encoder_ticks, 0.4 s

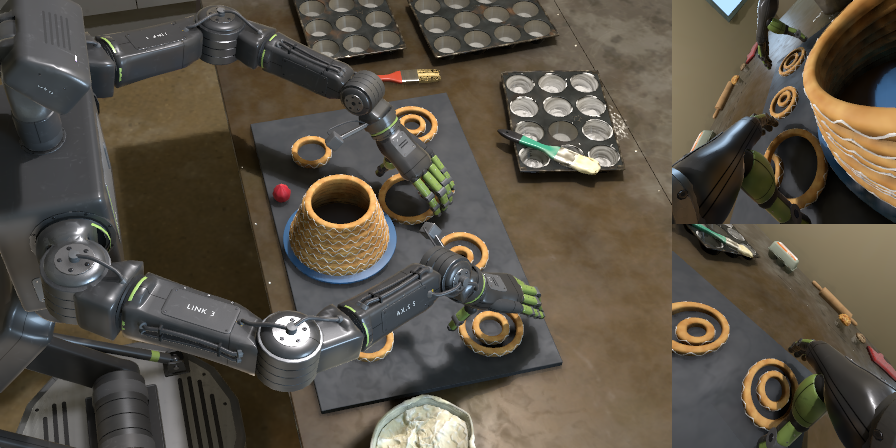R joints 84 35 -94 61 70 -46 30, 689 -246 851, 3 0 -100, 99 10 3, 96, tips 15 -24 116, 21 118 116, 4 119 118, -12 119 114, -28 115 94. L joints 78 25 -86 67 86 -44 -20, 632 62 841, 14 2 -99, -54 84 -6, 96, tips 15 27 114, 21 -122 114, 4 -122 115, -13 -122 112, -29 -118 91. Torso joints 364. Base. Camera 202 -1134 2288, 15 62 -77, 97 -23 0
3001,2442,982,2744,2849,1525,2387,96,15,-24,116,21,118,116,4,119,118,-12,119,114,-28,115,94,2935,2336,1069,2816,3031,1551,1816,96,15,27,114,21,-122,114,4,-122,115,-13,-122,112,-29,-118,91,364,0,0,2048

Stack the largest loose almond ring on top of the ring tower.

3001,2442,982,2744,2849,1525,2387,96,15,-25,115,21,118,116,4,118,118,-13,119,115,-28,116,94,2920,2333,1068,2810,3024,1564,1812,96,15,20,119,21,-112,121,4,-112,122,-13,-111,119,-28,-110,99,364,0,0,2048
